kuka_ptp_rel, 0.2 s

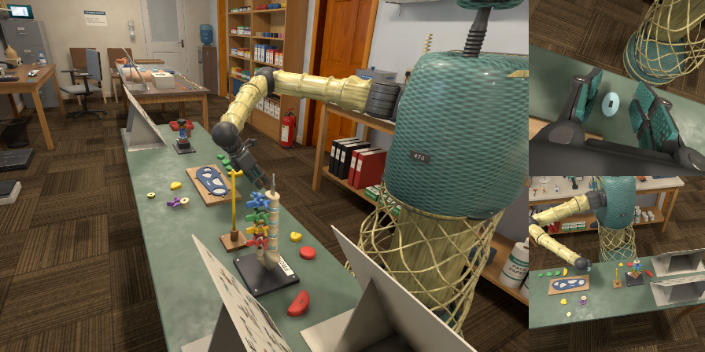R joints 100 77 67 116 111 100 -132, 481 -432 812, -55 9 -83, 15 99 0, 51. Torso joints 556. Base. Camera 1103 365 1316, -57 -70 -44, -78 62 3

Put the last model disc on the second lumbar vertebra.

PTP_REL {A1 -0.72, A2 -0.16, A3 -0.62, A4 -0.18, A5 -0.71, A6 -1.08, A7 -0.38}
